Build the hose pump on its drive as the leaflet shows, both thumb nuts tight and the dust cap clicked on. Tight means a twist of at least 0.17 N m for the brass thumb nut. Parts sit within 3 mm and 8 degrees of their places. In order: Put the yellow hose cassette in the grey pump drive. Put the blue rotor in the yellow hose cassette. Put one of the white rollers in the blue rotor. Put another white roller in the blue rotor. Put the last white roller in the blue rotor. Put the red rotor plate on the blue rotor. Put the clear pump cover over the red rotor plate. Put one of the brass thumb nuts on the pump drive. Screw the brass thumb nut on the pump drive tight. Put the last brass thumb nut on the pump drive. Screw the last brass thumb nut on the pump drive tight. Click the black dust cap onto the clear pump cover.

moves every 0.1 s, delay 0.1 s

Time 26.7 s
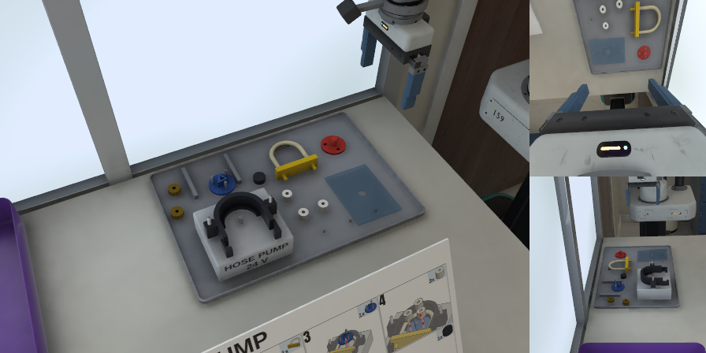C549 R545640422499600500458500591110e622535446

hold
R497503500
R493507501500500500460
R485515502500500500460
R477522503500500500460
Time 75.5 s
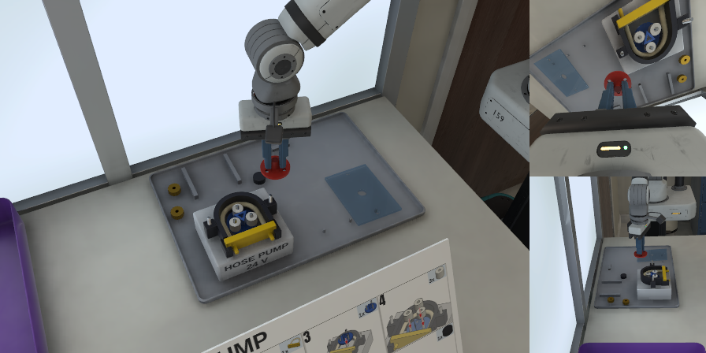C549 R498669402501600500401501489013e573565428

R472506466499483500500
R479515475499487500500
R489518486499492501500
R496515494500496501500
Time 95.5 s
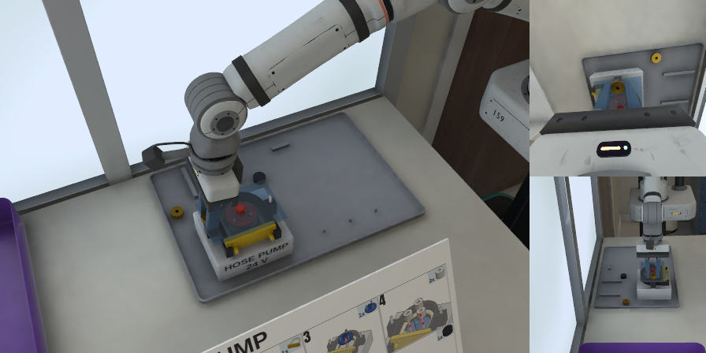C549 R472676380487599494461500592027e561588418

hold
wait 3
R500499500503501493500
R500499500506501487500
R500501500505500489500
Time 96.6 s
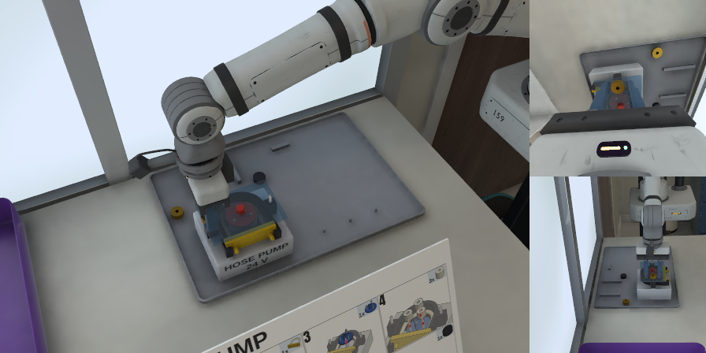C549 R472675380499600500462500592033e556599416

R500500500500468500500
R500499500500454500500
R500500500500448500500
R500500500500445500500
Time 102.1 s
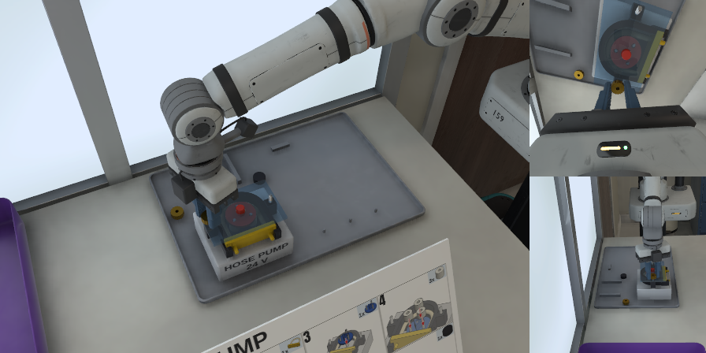C549 R472676381501600500564500423022e556600416

R501499500
hold
hold
hold
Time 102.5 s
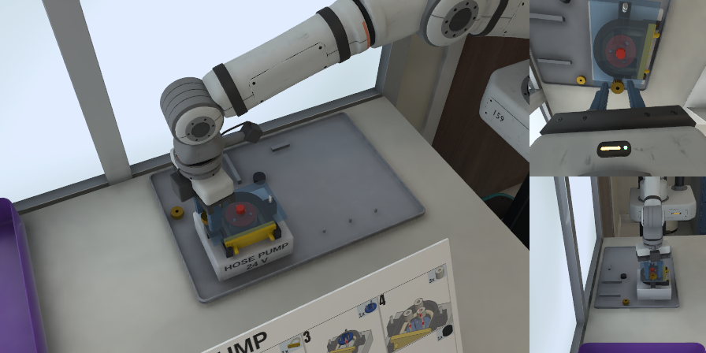C549 R472675381501600500557500418033e556599416

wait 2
R500500500500484500500
R500500500500467500500
R500500500500454500500
R500500500500447500500
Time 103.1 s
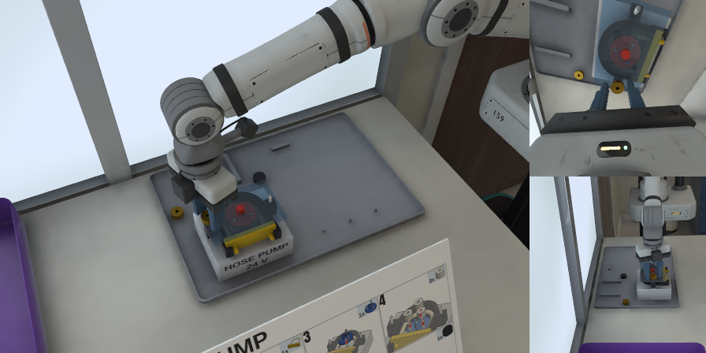C549 R472676381501600500573500432033e556600416

R500500500500443500500
R500500501500442500500
R501500501500442500500
R501499500500442500500
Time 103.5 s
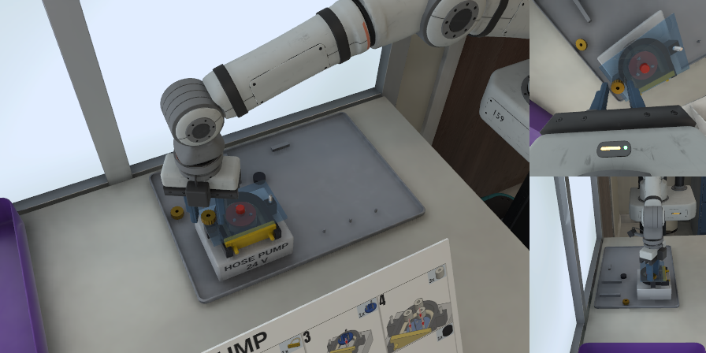C549 R471676381500600501600500503033e556600415

R500499500500442500500
R499499500500442500500
R500500500500443500500
R500500500500443500500
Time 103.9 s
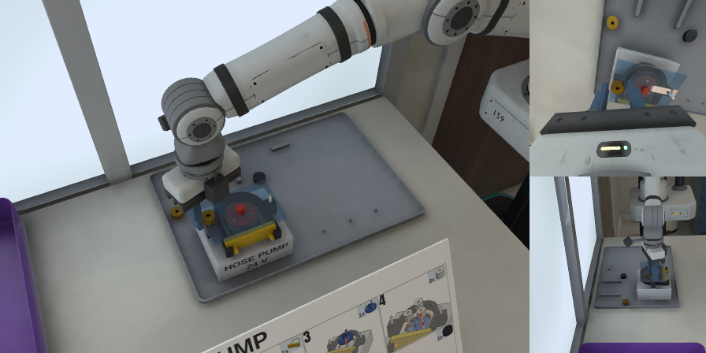C549 R471676380499600501566500575033e556599416

R500500500500442500500
R500500500500442499500
R500500500501442499500
R500500500500442500500
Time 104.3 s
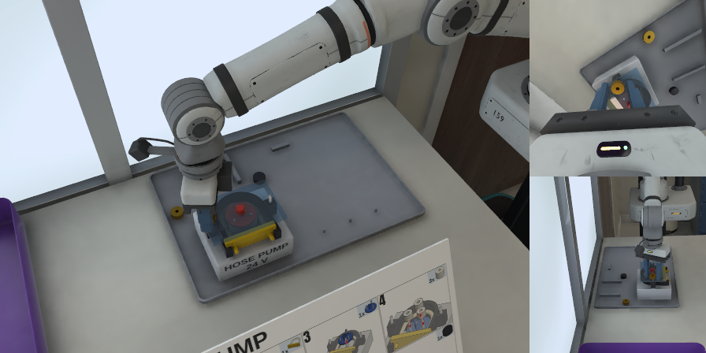C549 R472676380499600500491500600033e556599416

R501500500500442500500
R501499501500443500500
R500499500500442500500
R500500500500442500500
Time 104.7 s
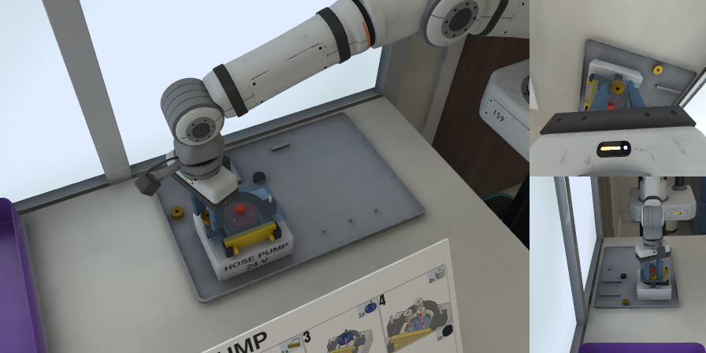C549 R472676380499600500422500562033e556599416

R500500500500442500500
R501500500500442500500
R500499500500442500500
R500500500500443500500
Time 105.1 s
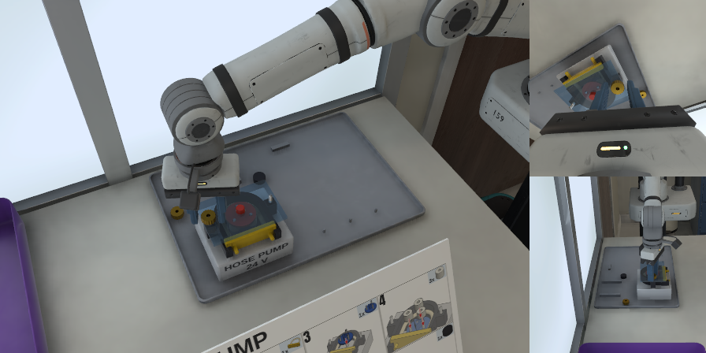C549 R472676380500600500401500485033e556600416

R500500500500443500500
R501500500500442500500
R500500500500442500500
R500500500500443500500
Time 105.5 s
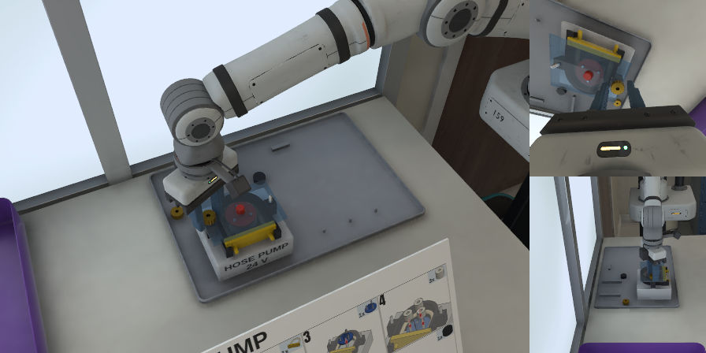C549 R472676381500600500443500418033e556600416

R500500500500449500500
R500499500500458500483
R500499500500475500500
R500500500500490500500
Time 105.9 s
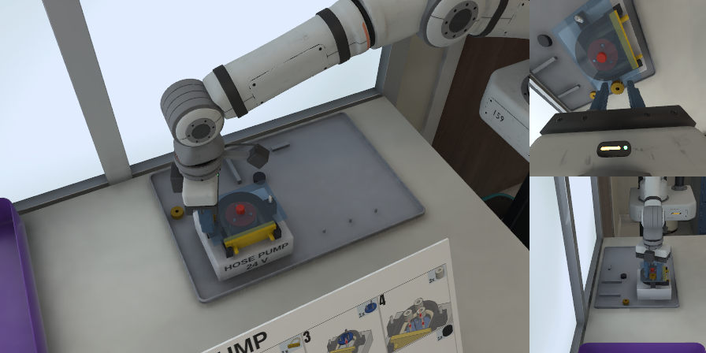C549 R472676381501600500510500401033e556600415

hold
hold
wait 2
R501500500500500500490
hold
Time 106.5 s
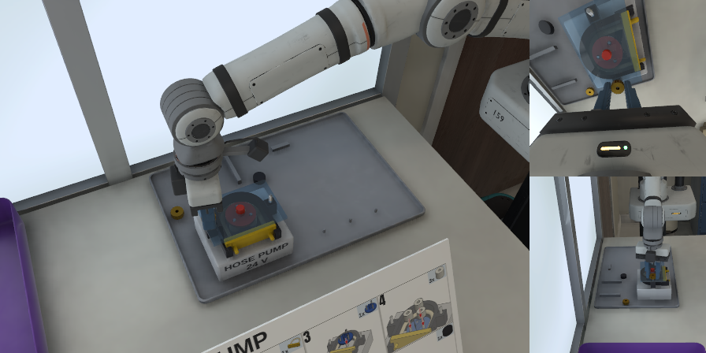C549 R472676381501600500519500402024e556600415

hold
hold
hold
R501500500500516500500
R500500500500533500500
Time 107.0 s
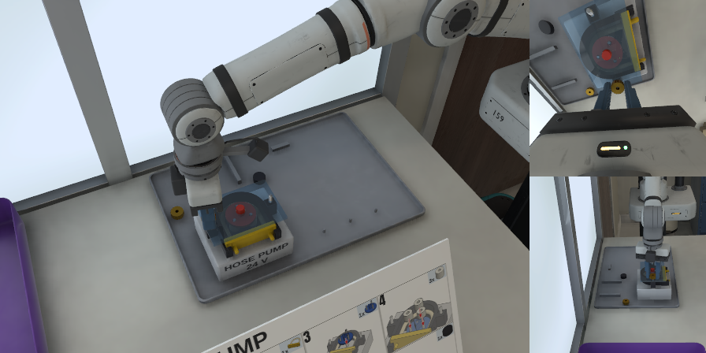C549 R472676381500600500518500402024e556600415

R501500500500547500500
R501500500500554500500
R501500500500557500500
R501500500500558500500
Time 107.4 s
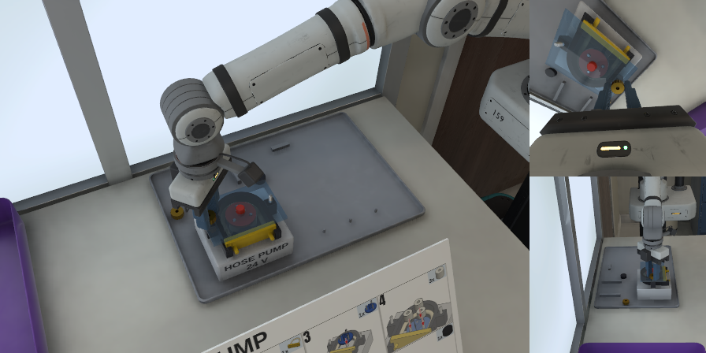C549 R472676381500600500453500412024e556600415

R501500500500558500500
R501500500500558501500
R500500500500558501500
R500500500500558500500
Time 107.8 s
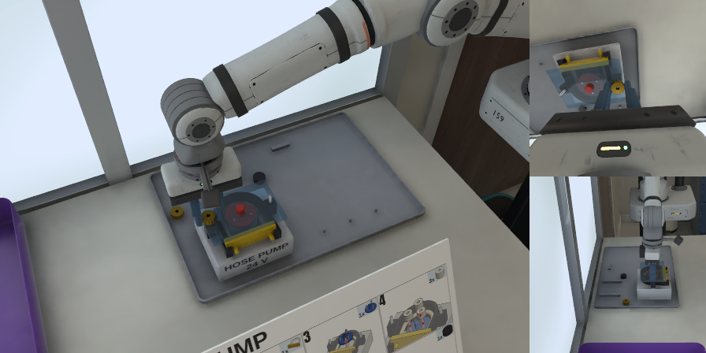C549 R472676380500600500403500474024e556599416

R500500500500558500500
R500500499500557500500
R500500499500557500500
R500500499500558501500
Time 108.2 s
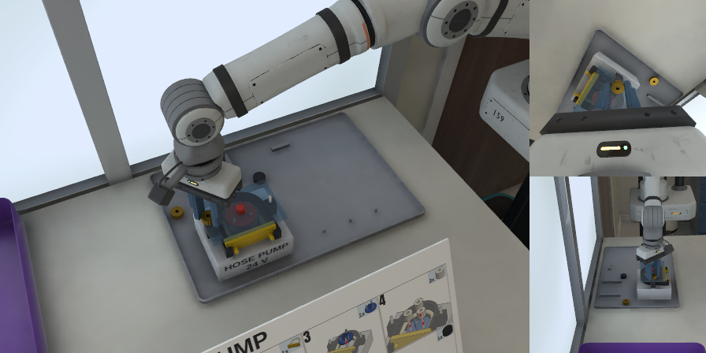C549 R472676380500600500415500552024e556600415

R500500500500558501500
R500500500500558501500
R500500500500558500500
R500500500500558500500
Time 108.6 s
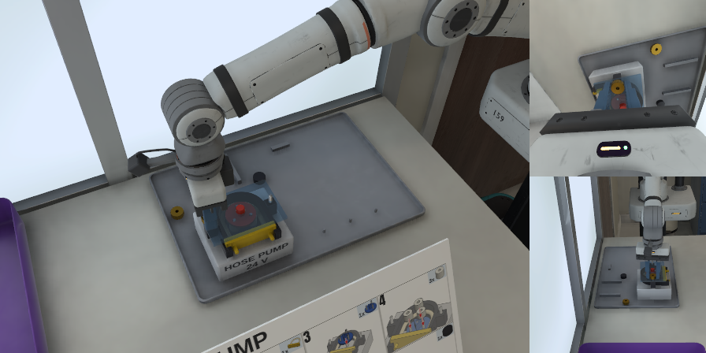C549 R472676380499600501480499598024e556599415

R500499500500558501500
R500499500500558501500
R500499500500558500500
R500499500500558500500
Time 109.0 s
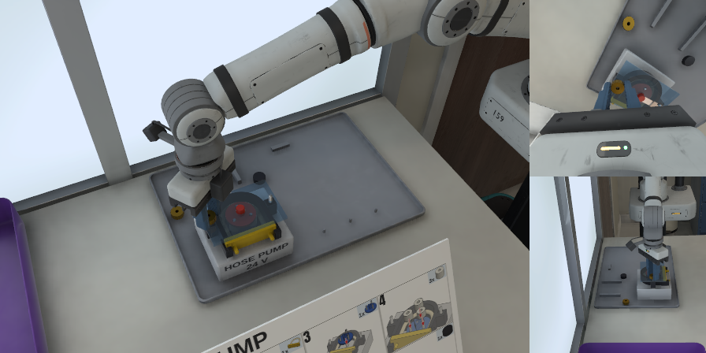C549 R471676380500600501557499582024e556599415

R500499500500558500500
R500499501500558501500
R500499501500558501500
R500499500500558500500
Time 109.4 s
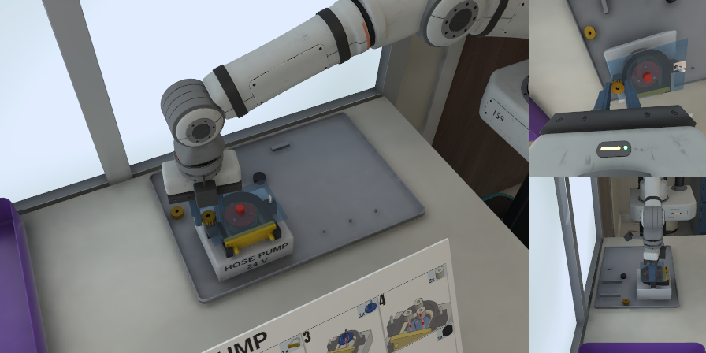C549 R471676380500600501599500514024e556600415

R500499500500558500500
R500499500500556500500
R500499500500551500500
R500499500500542500514
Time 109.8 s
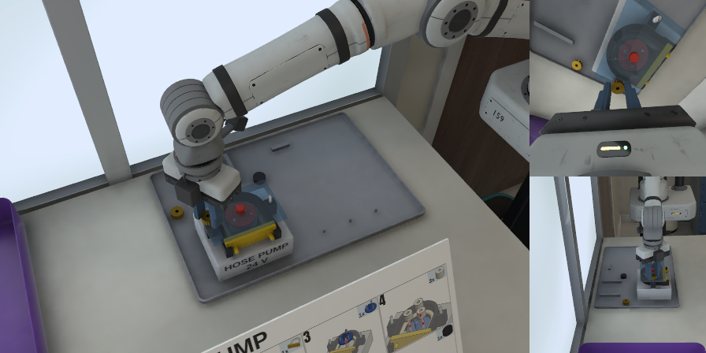C549 R472676381501600501579500439024e556600415

R500499500500525500509
R501499500500510500500
hold
hold
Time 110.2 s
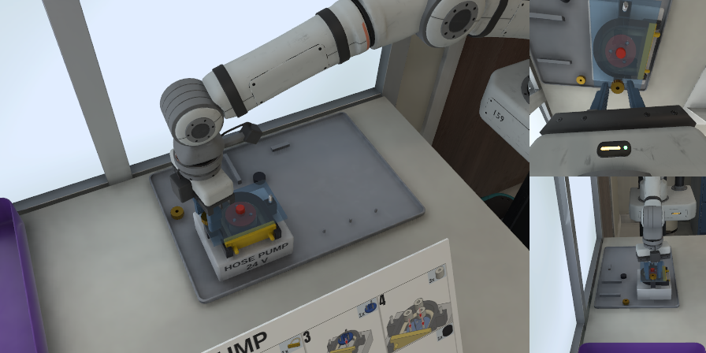C549 R472676381501600500557500418033e556600415

R500500500
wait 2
R500500501500484500500
R500500501500467500500
R500500500500453500500
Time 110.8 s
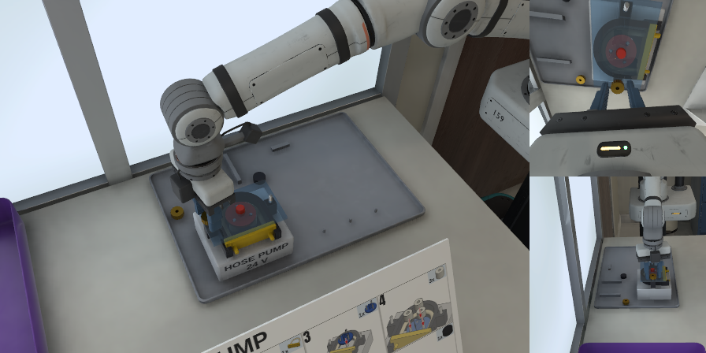C549 R472676381501600500563500422033e556600415

R500500500500447500500
R500500500500443500500
R500500500500442500500
R501499500500442500500
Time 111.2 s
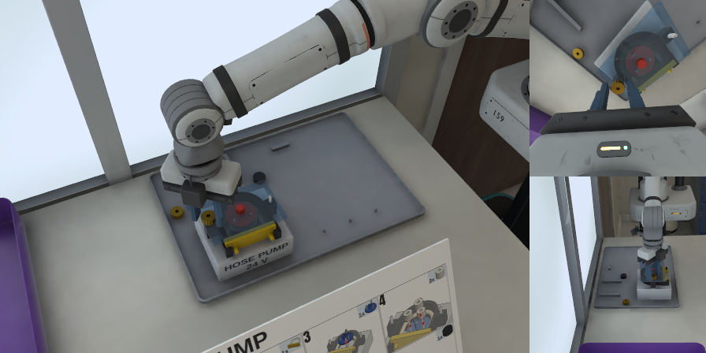C549 R471676381500600501598500482033e556600415

R501499500500442500500
R500499500500442500500
R500500500500443500500
R500500500500443500500
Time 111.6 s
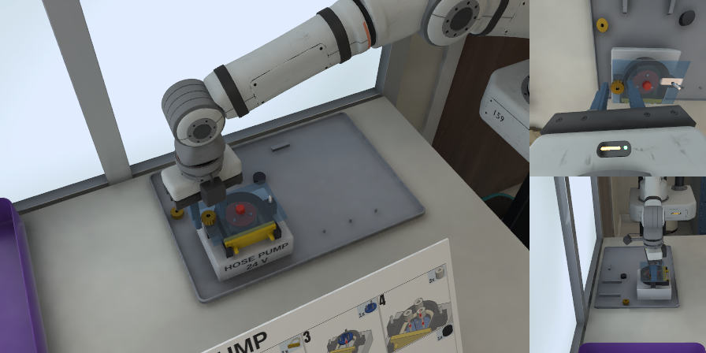C549 R471676380500600501580500560033e556599415

R500500500500442499500
R500499500500442499500
R500500500500442500500
R501500500500442500500
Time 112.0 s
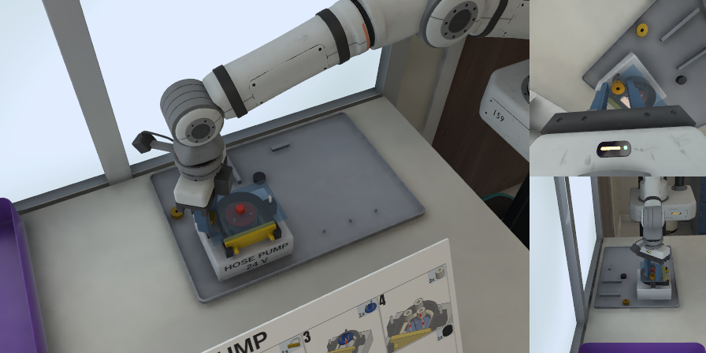C549 R471676380500600500512500599033e556600415

R501500500500442500500
R500500500500442500500
R500500500500442500500
R500499501500442500500
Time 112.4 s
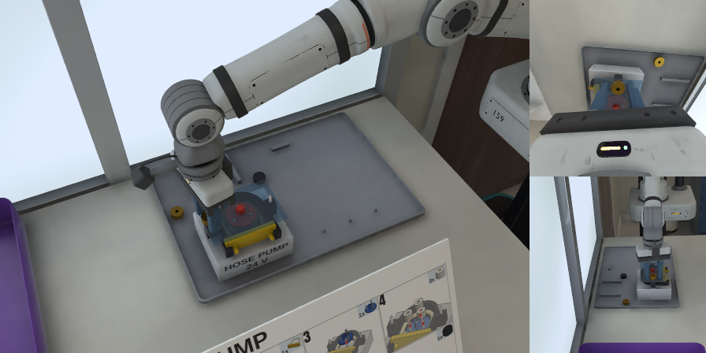C549 R472676380499600500436500576033e556600416

R500500500500443500500
R500500500500443500500
R501500500500442500500
R501500500500442500500
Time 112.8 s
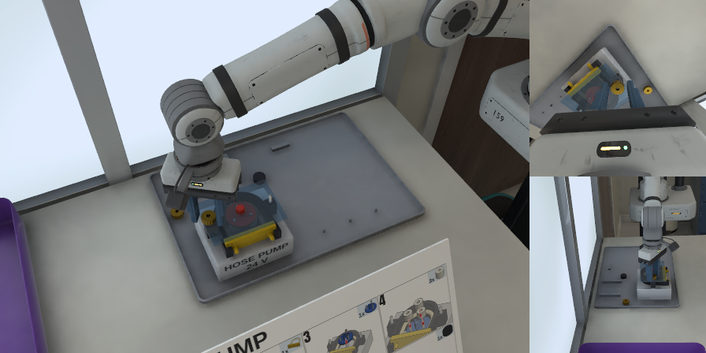C549 R472676380500600499400500506033e556600416

R500500500500442500500
R500500500500442500500
R500500500500442500500
R500499500500442500500
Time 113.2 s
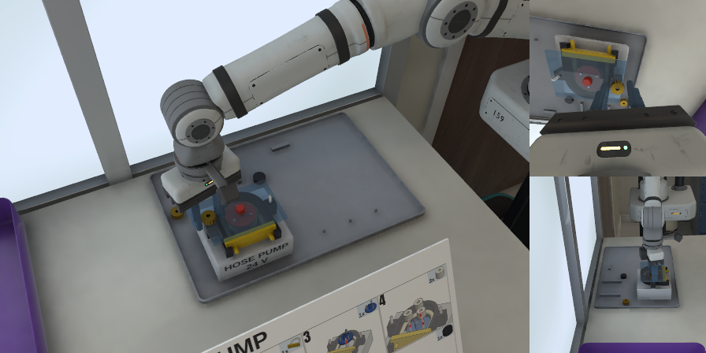C549 R472676380500600500427500431033e556600415

R500499500500443500500
R500500500500449500500
R500500501500458500483
R500500501500475500500
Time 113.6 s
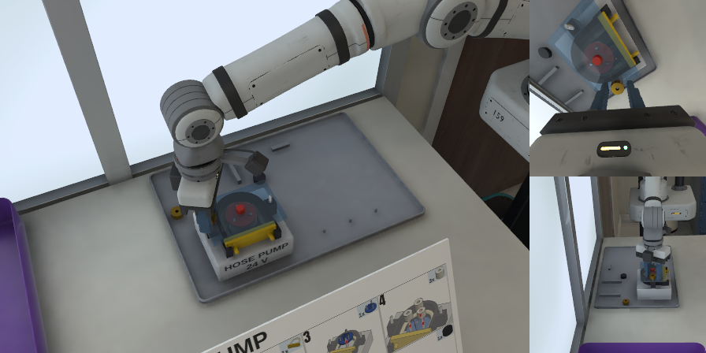C549 R472676381501600500497500400033e556600415

hold
hold
R501500500500500500500
hold
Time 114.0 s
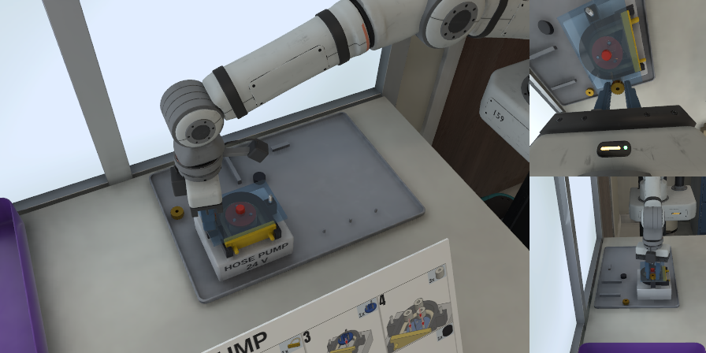C549 R472676381501600500519500402023e556600415

R501500500500500500490
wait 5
R500499500500516500500
R500499500500533500500
R500500500500547500500
